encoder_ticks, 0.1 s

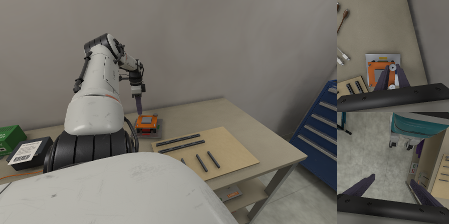R joints 125 30 -89 100 -56 102 -106, 371 -104 1205, 0 0 -100, 0 100 0, 128. L joints -12 110 -53 47 -24 66 102, 185 800 948, 0 0 -100, 20 98 0, 25. Torso joints 403. Base. Head 70 33. Camera 101 84 1393, 29 79 -54, 94 -34 0
3476,2391,1037,3190,1413,3210,845,128,1908,3298,1442,2588,1770,2795,3204,25,403,0,0,2048,2844,2422

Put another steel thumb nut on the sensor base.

3476,2391,1037,3189,1413,3210,846,128,1914,3301,1432,2598,1772,2787,3203,0,403,0,0,2048,2843,2423
